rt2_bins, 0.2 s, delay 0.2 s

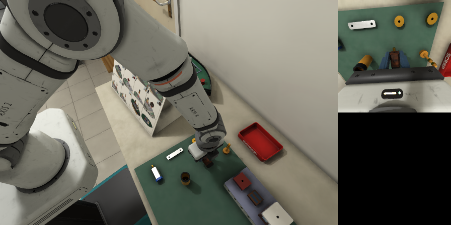R 495 -250 55, 0 1 -100, 99 -11 0, 26. Base. Camera 307 -386 675, 28 50 -82, 79 -60 -10

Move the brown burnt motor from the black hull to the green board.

0 128 128 123 128 128 128 216 128 128 128
